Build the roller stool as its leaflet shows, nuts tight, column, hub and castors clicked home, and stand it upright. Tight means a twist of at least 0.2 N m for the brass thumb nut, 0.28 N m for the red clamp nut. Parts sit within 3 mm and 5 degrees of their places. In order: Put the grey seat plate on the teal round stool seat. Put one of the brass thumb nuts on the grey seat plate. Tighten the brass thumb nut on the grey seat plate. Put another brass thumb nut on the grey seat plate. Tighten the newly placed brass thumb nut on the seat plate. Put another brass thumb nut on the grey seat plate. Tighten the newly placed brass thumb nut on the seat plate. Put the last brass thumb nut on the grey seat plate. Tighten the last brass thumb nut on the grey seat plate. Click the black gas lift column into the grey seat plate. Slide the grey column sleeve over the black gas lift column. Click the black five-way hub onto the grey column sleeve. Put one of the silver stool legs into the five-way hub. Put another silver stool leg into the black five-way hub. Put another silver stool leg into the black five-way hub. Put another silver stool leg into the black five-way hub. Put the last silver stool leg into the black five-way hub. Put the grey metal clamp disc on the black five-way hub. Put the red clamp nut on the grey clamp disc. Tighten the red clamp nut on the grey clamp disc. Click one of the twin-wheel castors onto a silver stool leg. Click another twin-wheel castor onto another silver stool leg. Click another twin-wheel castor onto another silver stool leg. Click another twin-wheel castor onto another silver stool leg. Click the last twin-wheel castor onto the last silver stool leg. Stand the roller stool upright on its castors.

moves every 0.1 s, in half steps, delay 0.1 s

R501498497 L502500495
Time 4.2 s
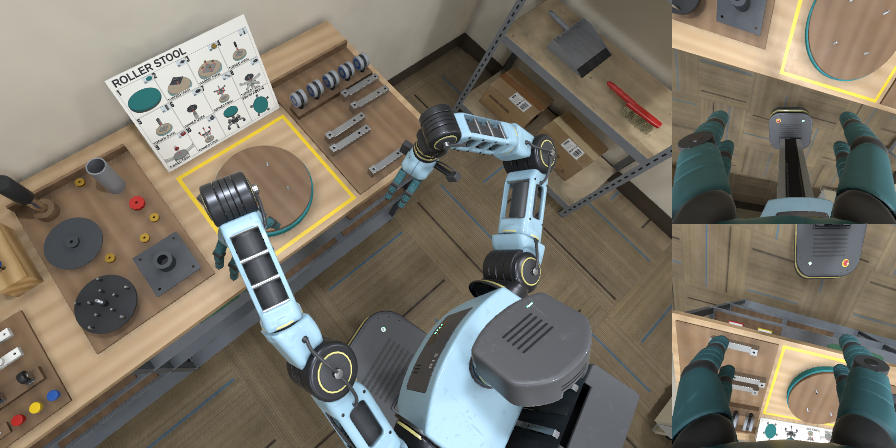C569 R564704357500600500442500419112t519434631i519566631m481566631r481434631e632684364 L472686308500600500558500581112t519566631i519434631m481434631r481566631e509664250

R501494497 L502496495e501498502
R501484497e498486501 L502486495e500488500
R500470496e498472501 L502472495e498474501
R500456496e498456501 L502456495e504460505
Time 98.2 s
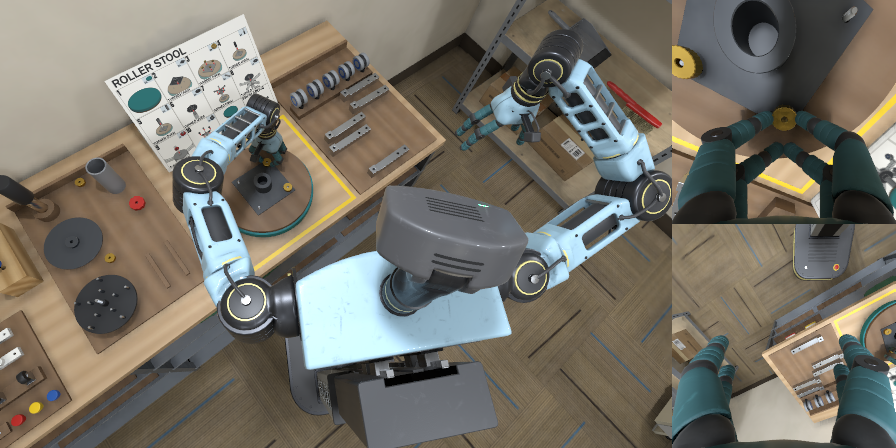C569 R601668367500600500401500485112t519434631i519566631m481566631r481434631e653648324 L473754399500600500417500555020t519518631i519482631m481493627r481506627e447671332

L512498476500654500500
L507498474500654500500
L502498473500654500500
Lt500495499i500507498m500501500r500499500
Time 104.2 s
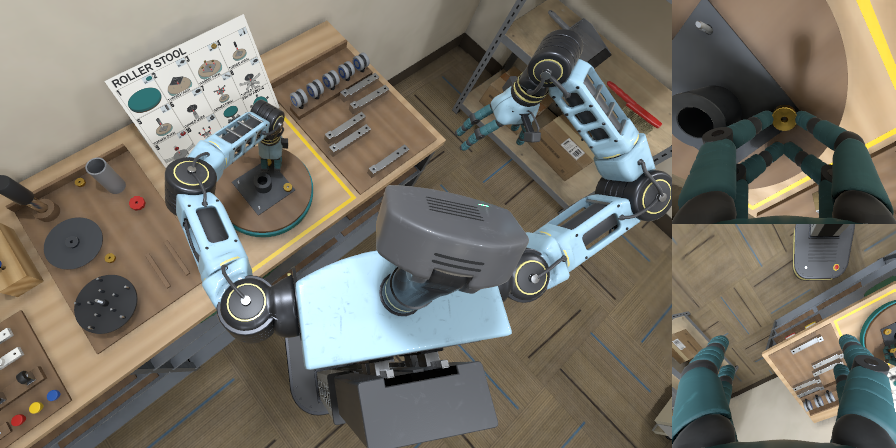C569 R601668367500600500401500485112t519434631i519566631m481566631r481434631e653648324 L475754394500600500518500598020t519519631i519482631m481493628r481506628e444670330

L500498515500388500500t500503500i500497500m500497500r500503500
L497498519500358500500t500505500i500495500m500495500r500505500
L490498519500348500500t500506500i500495500m500489502r500512502
L485500517500346500500t500503500m500488503r500512503
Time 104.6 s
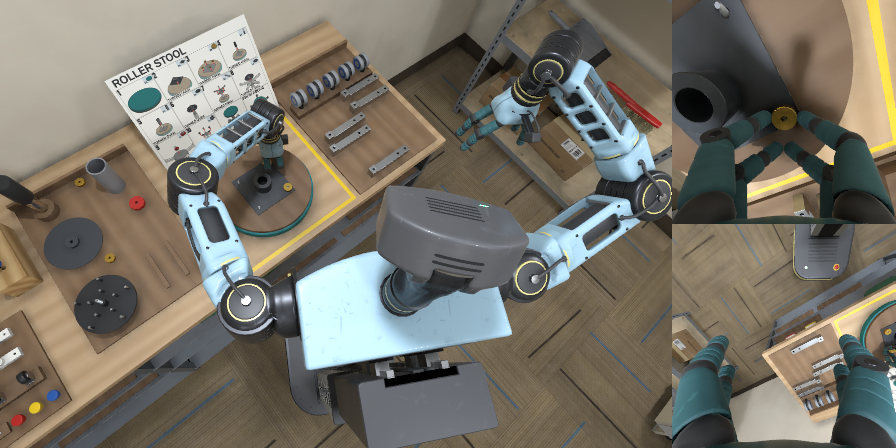C569 R601668367500600500401500485112t519434631i519566631m481566631r481434631e653648324 L475754397500600500461500592028t519523631i519478631m481490628r481510628e447671331

L482500514500346500500t500500499i500499500m500490503r500510503
L478500509500346500500t500498500m500494502r500506502
L476498505502346499500i500501500m500496501r500504501
L476498499502346499500t500495500i500506500m500504500r500495500e496490501
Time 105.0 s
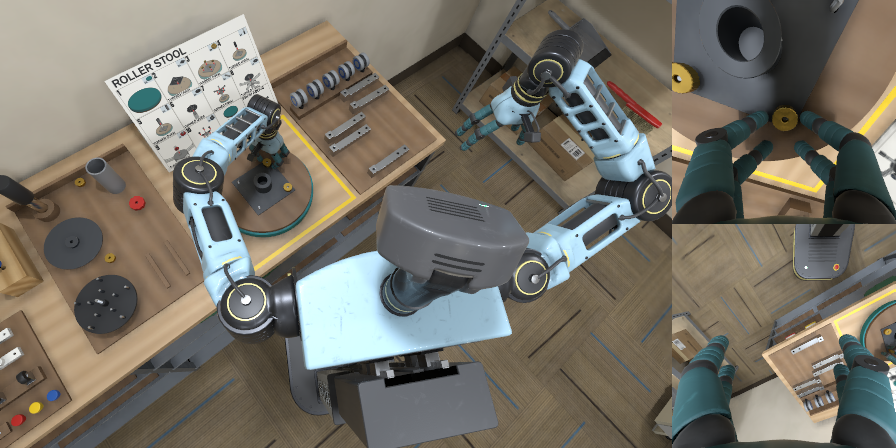C569 R601668367500600500401500485112t519434631i519566631m481566631r481434631e653648324 L472754399500600500404500527031t519524631i519476631m481479631r481521631e448672332

L476498494500346500500t500495500r500495500e491492495
L479498489500362500500t500495500i500506500m500505500r500495500e490492496
L491498495500446500500t500499500i500502500m500501500r500499500
L504498500500540500500t500496498i500507497m500505498r500495498
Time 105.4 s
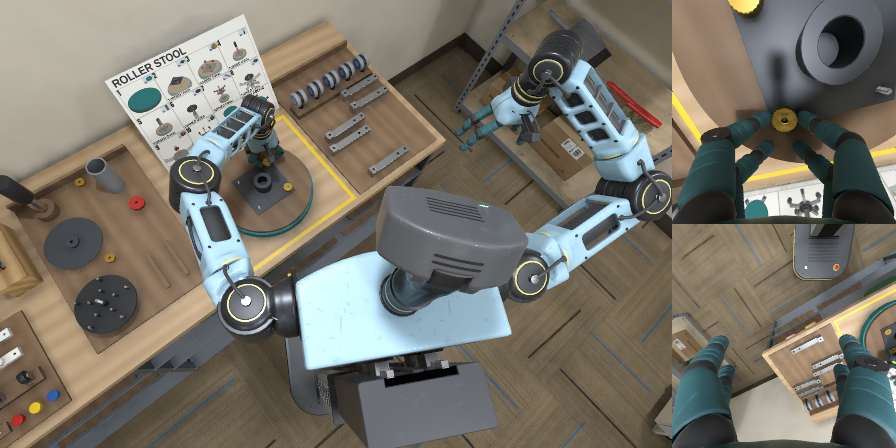C569 R601668367500600500401500485112t519434631i519566631m481566631r481434631e653648324 L469754399500600500412500453024t519520631i519480632m481482631r481517631e446670331

L517498504500612500500t500493497i500513495m500510496r500489496
L522498502500642500500t500491497i500516494m500513495r500487495
L523498497500652500500
L522498491500654500500t500490497i500515495r500494498
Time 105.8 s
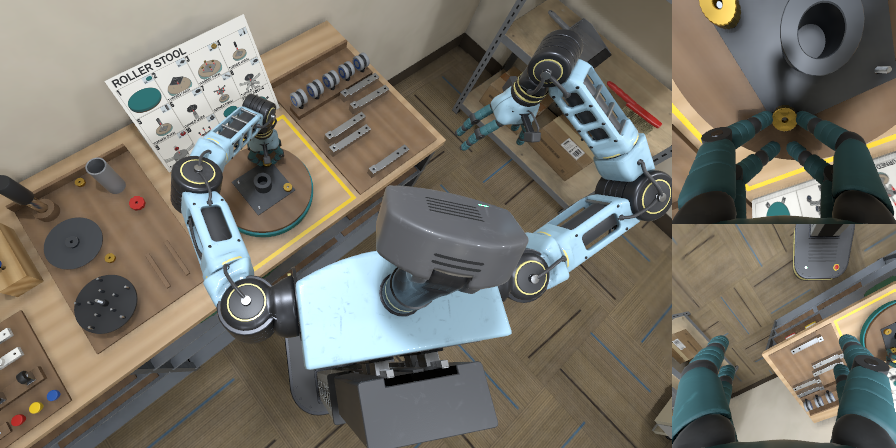C569 R601668368500600500401500485112t519434631i519566631m481566631r481434631e653648324 L470754399500600500400500491021t519519631i519482631m481490628r481509628e447671332

L520498486500654500500
L519498482500654500500
L513498480500654500500
L510498477500654500500
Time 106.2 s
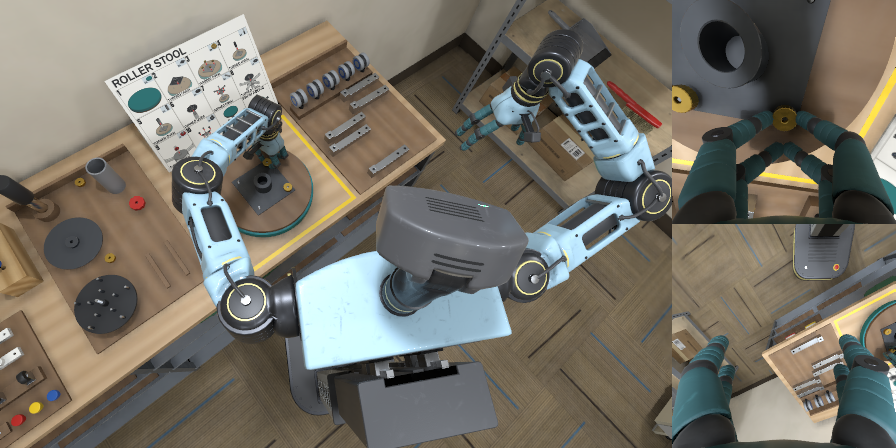C569 R601668367500600500401500485112t519434631i519566631m481566631r481434631e653648324 L474754398500600500439500579020t519519631i519482631m481493627r481506628e447671331

L505498474500654500500e487492494
L501498476500638500500t500493498i500512496m500503499r500497499
L500498489500556500500t500498500i500504499m500501500r500499500
L501498504500460500500t500501500i500499500m500499500r500501500
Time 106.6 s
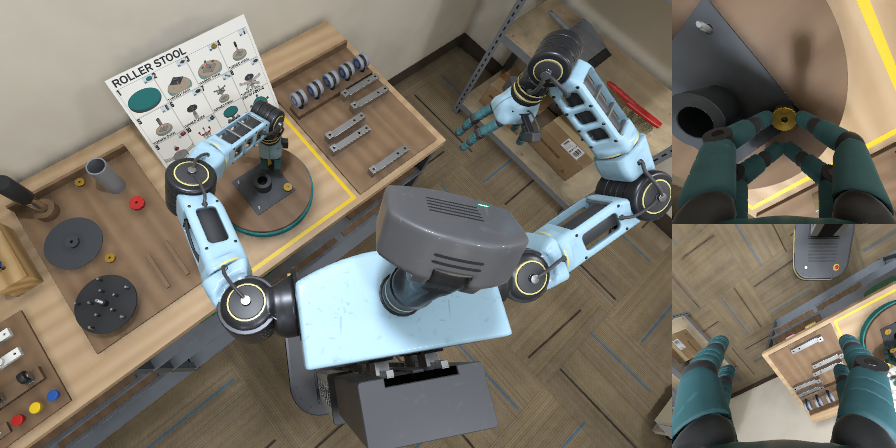C569 R600668367500600500401500485112t519434631i519566631m481566631r481434631e653648324 L475754394500600500511500599020t519519631i519482631m481493627r481506628e444670330

L500498515500388500500t500503500i500497500m500497500r500503500
L497498519500358500500t500505500i500495500m500495500r500505500
L490498519500348500500
L485498517502346499500t500501500i500498500m500494501r500508501
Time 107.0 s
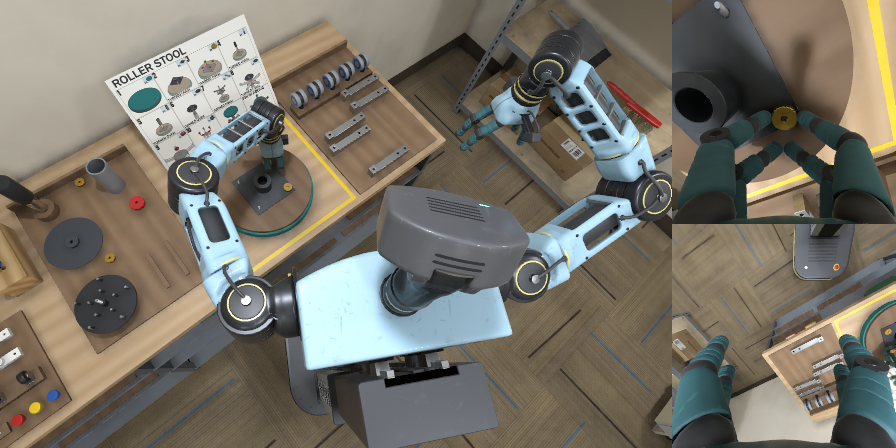C569 R601668367500600500401500485112t519434631i519566631m481566631r481434631e653648324 L475754397500600500461500592028t519523631i519478631m481489627r481510628e447671331

L480498514502346499500m500492502r500510502
L478498509500346500500m500491503r500510503
L475500503500346500500
L476500499500346500500t500495500i500506500m500501502r500498502
